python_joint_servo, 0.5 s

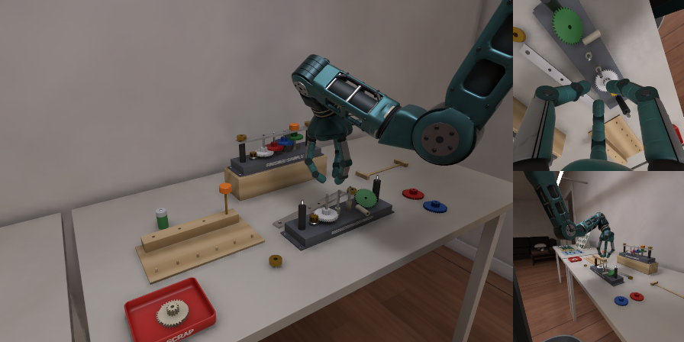R joints -23 13 100 -40 -110 -115, 419 79 926, -14 -2 -99, -50 86 5, 27, tips 0 -22 152, 19 11 153, -19 11 152. Torso joints 777. Base. Camera -151 546 1257, 83 -39 -40, -44 -90 -3
arm.servo_j([-0.408, 0.233, 1.742, -0.707, -1.920, -2.012])
arm.gripper.move(0.027)
arm.move_thumb(0.000, -0.022, 0.152)
arm.move_index(0.019, 0.011, 0.153)
arm.move_middle(-0.019, 0.011, 0.152)
torso.move(0.777)
base.move(0.000, 0.000, 0.000)

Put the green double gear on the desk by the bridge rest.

arm.servo_j([-0.250, 0.444, 1.358, -0.694, -1.937, -2.110])
arm.move_middle(-0.019, 0.010, 0.152)
